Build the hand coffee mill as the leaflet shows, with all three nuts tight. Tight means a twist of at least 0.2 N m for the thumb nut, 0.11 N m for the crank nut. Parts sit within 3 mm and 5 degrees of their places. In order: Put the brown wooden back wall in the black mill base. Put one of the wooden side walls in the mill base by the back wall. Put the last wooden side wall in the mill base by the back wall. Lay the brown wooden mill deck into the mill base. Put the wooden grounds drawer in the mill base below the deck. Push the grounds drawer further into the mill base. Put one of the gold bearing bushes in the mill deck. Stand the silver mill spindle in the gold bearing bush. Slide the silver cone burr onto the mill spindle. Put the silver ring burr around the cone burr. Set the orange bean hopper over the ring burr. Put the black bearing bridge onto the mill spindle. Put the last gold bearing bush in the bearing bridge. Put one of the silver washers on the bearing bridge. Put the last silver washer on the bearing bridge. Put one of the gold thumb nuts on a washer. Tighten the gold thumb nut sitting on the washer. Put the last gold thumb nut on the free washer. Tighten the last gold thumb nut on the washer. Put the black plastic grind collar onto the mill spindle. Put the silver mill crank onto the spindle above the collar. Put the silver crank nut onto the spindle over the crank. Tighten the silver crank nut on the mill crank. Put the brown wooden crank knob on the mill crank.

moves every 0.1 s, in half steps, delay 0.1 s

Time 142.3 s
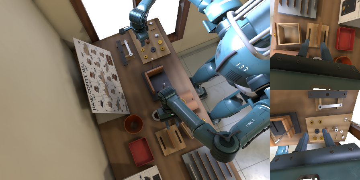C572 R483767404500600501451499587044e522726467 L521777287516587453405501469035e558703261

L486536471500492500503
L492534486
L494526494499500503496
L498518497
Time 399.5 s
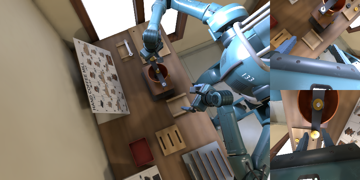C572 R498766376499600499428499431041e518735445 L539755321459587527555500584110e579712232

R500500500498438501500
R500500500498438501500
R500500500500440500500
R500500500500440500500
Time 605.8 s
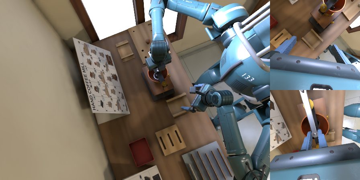C572 R506760359501600500593499538019e510719432 L539755321459587527555500584110e579712232

hold
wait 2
R501500502
hold
hold
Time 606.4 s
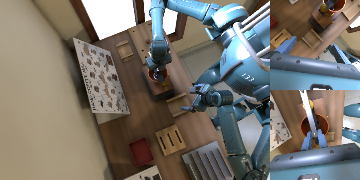C572 R506760359501600500593499538019e510719433 L539755321459587527555500584110e579712232

hold
R500502500
R500506500
R500510500
R498510501
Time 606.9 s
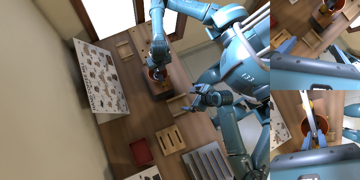C572 R506761359501600500593499538019e510719433 L539755321459587527555500584110e579712232

R498510501
R500510500
R500512500
hold
R498510501
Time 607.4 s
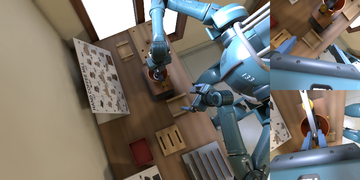C572 R506762359501600500593500538019e510720433 L539755321459587527555500584110e579712232

R498510501502500499500
hold
R501508502
hold
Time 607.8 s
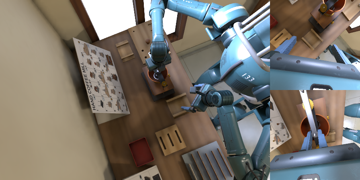C572 R506762359501600500593499538019e510720433 L539755321459587527555500584110e579712232

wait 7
R500500500500500500500
hold
hold
hold
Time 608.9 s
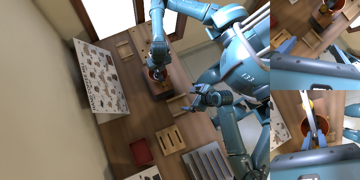C572 R506762359501600500593499538019e510720433 L539755321459587527555500584110e579712232

R500500500500500500515
R500500500500500500512
hold
hold
hold
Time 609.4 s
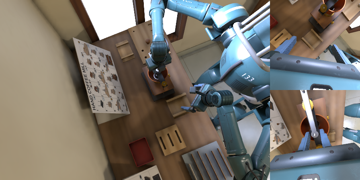C572 R506762359501600500593499538031e510720433 L539755321459587527555500584110e579712232

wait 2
R498498501
R499486503
R502474503
R507470508502500499500
R511472515
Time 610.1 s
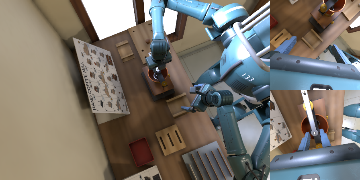C572 R506758359501600500593499538031e510719433 L539755321459587527555500584110e579712232

R514478533
R516486556
R512496574
R507504581500502500500
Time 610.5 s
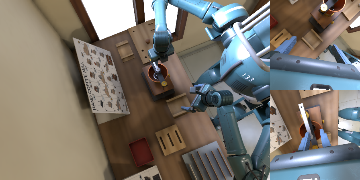C572 R509754369501600500592499538031e513717439 L539755321459587527555500584110e579712232

R506510584
R504512583
R500518581
R495526576499500498505
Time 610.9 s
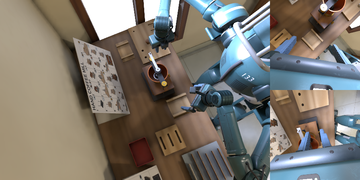C572 R510756387501600500593499537031e525720456 L539755321459587527555500584110e579712232

R493536573
R493544573
R495548572
R495548572
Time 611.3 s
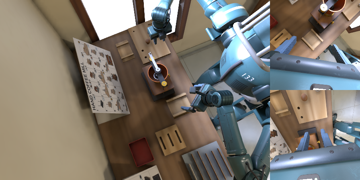C572 R509765403502600499593499537036e541722468 L539755321459587527555500584110e579712232

R495546572
R492546571501500502504
R491548572
R491548572e547500514
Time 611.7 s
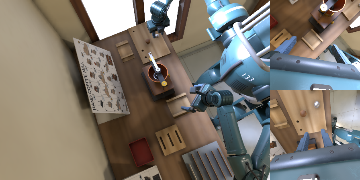C572 R507775419501600499593499537040e555722475 L539755321459587527555500584110e579712232

R492544567
R492544558
R497552539
R500558521
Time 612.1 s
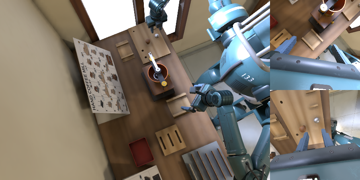C572 R505785432501600500593499537040e565721477 L539755321459587527555500584110e579712232

R501560513500502500503
R500560512
R500550507
R502538503500500500495
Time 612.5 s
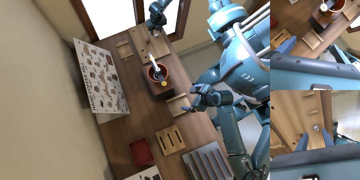C572 R506799435502600500593499537043e564721477 L539755321459587527555500584110e579712232

R503530501
R503526498
R502518499
R502510499
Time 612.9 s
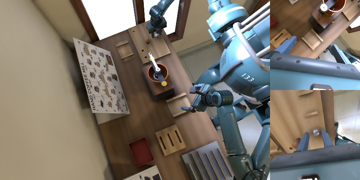C572 R506805435502600499593499537038e562721477 L539755321459587527555500584110e579712232

R502504499
R500502500
hold
hold
hold
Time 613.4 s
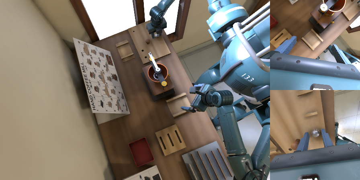C572 R506806435502600500593499537038e562721476 L539755321459587527555500584110e579712232

R502502499500500500497
R503504501
R504506502502500499496
R502506503
R500506500
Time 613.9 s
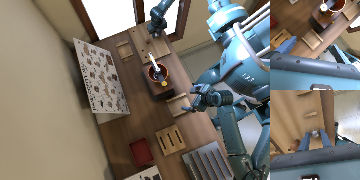C572 R507807436502600500593498537032e561721476 L539755321459587527555500584110e579712232

R500504500
hold
hold
hold
R500500500500500500493
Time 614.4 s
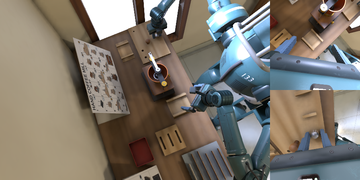C572 R507808436502600500593498537032e561721476 L539755321459587527555500584110e579712232

hold
R500500500500500500493
hold
hold
